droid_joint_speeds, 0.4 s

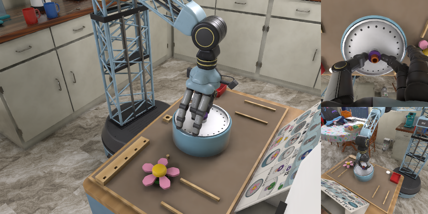R joints 58 88 60 77 98 -62 -82, 757 -347 123, -1 -3 -100, 14 -99 3, 31, tips 0 -28 175, 30 95 176, 0 26 178, -30 95 176. Torso joints 781. Camera 1179 -950 666, -59 57 -58, 71 70 -4

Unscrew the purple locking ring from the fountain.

[0.00, 0.00, 0.00, 0.00, 0.00, 0.00, 0.00, 0.89, 0.000, 0.000, 0.000, 0.000, 0.000, 0.000, 0.000, 0.000, 0.000, 0.000, 0.000, 0.000, 0.000]
